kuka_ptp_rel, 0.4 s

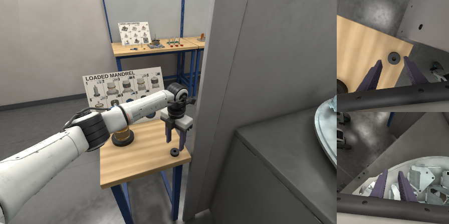R joints 95 69 -74 95 -83 96 -57, 490 -373 301, 20 16 -97, 98 -10 18, 29. L joints 67 22 -63 56 -118 92 12, 597 214 61, 0 1 -100, -28 -96 -1, 61. Torso joints 403. Base. Camera 149 37 588, 73 34 -59, 42 -91 0

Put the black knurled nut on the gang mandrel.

R: PTP_REL {A1 0.03, A2 -0.01, A3 0.02, A4 0.07, A5 0.00, A6 0.04, A7 0.08}
L: PTP_REL {A1 -1.24, A2 0.21, A3 -0.13, A4 -0.01, A5 0.04, A6 -1.26, A7 -0.31}
